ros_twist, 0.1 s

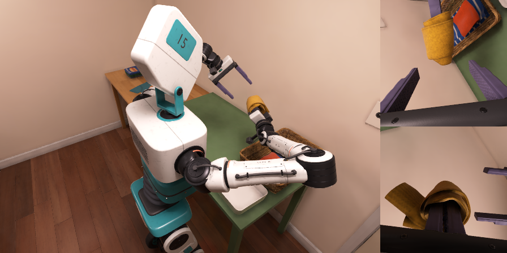R 526 14 382, 52 86 -1, -57 35 75, 4. L 490 83 450, 60 -37 -71, -61 37 -71, 100. Base. Camera -200 -594 944, 40 68 -61, 85 -52 -2

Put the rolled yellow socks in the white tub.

right_twist: {linear: {x: 0.000, y: 0.000, z: 0.000}, angular: {x: 0.00, y: 0.00, z: 0.00}}
right_gripper: {position: 0.000}
left_twist: {linear: {x: 0.093, y: -0.084, z: -0.118}, angular: {x: -0.01, y: -0.10, z: -0.08}}
left_gripper: {position: 0.100}
cmd_vel: {linear: {x: 0.000, y: 0.000}, angular: {z: 0.00}}
